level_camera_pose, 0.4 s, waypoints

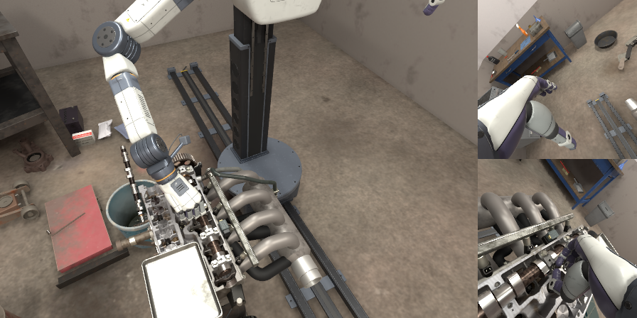R -139 736 472, -1 100 1, 78 1 -63, 0, tips 17 34 106, 19 55 108, 6 43 74, -10 40 66, -21 39 59. L 364 216 507, 0 100 0, -44 0 90, 96, tips 15 12 123, 21 -106 124, 4 -106 125, -13 -107 122, -28 -104 102. Base. Camera 1474, -1 74 68, 100 1 0
R465684368499600501578501437000t500500500i500500500m500500500r500500500l500500500 L591554377500600500456500590096t500500500i500500500m500500500r500500500l500500500 B500500500

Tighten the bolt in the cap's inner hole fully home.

R466684369500600500534500406000t500504499i501495497m500500495r500500495l500501496
